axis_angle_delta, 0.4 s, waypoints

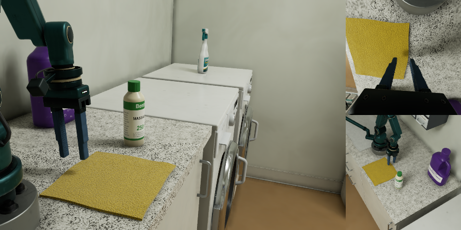R 151 124 46, 5 -5 -100, -71 70 -7, 36. Camera 66 -468 318, 44 84 -31, 89 -45 4

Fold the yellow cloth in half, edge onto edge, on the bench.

position: -0.5 0.0 -3.0; rotation: -0.18 -0.05 0.98 0.5
